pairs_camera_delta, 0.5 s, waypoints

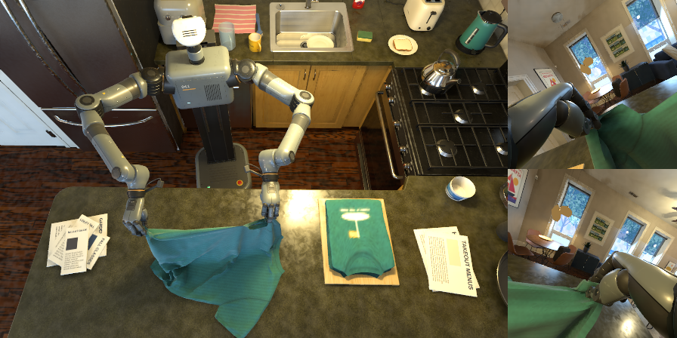R -412 239 1154, 17 84 51, -22 53 -82, 0, tips 16 42 123, 24 50 125, 6 46 124, -14 43 56. L 44 182 1178, -7 86 50, -13 -51 85, 0, tips 11 -47 120, 22 -35 118, 6 -63 126, -13 -49 119. Base. Camera 1459, -1 -46 -89

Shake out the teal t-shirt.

R: position x=-7 y=-22 z=+73 rotation rx=+4.0 ry=-2.7 rz=+0.0 thumb thumb_x=+7 thumb_y=+38 thumb_z=-22 index index_x=-2 index_y=-22 index_z=-11 middle middle_x=+0 middle_y=-18 middle_z=-12 ring ring_x=+0 ring_y=+0 ring_z=+0 | L: position x=-8 y=-26 z=+72 rotation rx=+4.5 ry=-0.3 rz=-2.5 thumb thumb_x=+10 thumb_y=-30 thumb_z=-18 index index_x=-1 index_y=+9 index_z=-6 middle middle_x=+0 middle_y=+17 middle_z=-7 ring ring_x=+0 ring_y=+1 ring_z=-1 | base forward=+0 left=+0 turn_left=+0.0
